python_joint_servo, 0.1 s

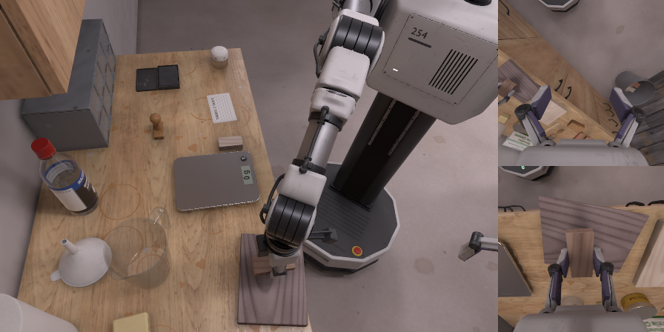R joints 110 -17 49 6 -60 58, 698 -68 75, -1 -1 -100, 71 71 -1, 39. L joints 149 0 96 0 -53 0, 564 249 255, 0 0 -100, 0 100 0, 96. Torso joints 730. Camera 940 -10 764, -49 -29 -82, -58 82 5
right.servo_j([1.921, -0.304, 0.860, 0.111, -1.055, 1.018])
right.gripper.move(0.039)
left.servo_j([2.602, -0.002, 1.673, -0.001, -0.926, 0.002])
left.gripper.move(0.096)
torso.move(0.730)

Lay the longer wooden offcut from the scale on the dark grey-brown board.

right.servo_j([1.832, -0.317, 0.746, 0.091, -1.072, 1.051])
right.gripper.move(0.030)
left.servo_j([2.602, -0.001, 1.673, 0.000, -0.926, 0.001])
